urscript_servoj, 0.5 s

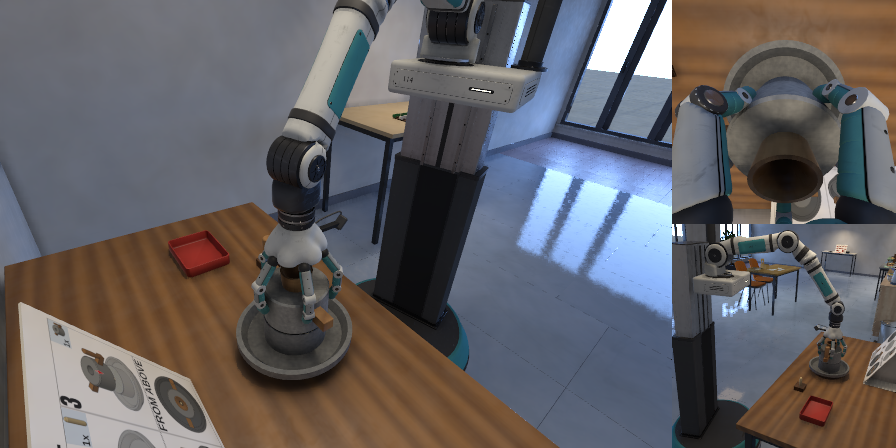R joints -1 70 73 0 37 -19, 680 18 866, -1 0 -100, 94 35 -1, 111, tips 0 -62 146, 61 -19 147, 38 51 147, -38 52 147, -59 -19 146. Torso joints 868. Base. Camera 1055 334 1297, -73 -47 -50, -57 82 7
servoj([-0.0260, 1.2183, 1.2813, 0.0047, 0.6472, -0.3377])
rq_move(76)
set_thumb([0.000, -0.062, 0.146])
set_index([0.061, -0.019, 0.147])
set_middle([0.038, 0.051, 0.147])
set_ring([-0.038, 0.052, 0.147])
set_little([-0.059, -0.019, 0.146])
set_torso([0.868])
set_base([0.000, 0.000, 0.0000])

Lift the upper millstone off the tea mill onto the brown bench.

servoj([-0.1160, 1.0656, 1.3866, -0.0015, 0.6914, -0.3277])
rq_move(100)
set_thumb([0.000, -0.028, 0.139])
set_index([0.010, -0.003, 0.130])
set_middle([0.006, 0.008, 0.130])
set_ring([-0.006, 0.009, 0.132])
set_little([-0.010, -0.003, 0.130])
set_torso([0.869])
set_base([0.000, 0.000, -0.0001])
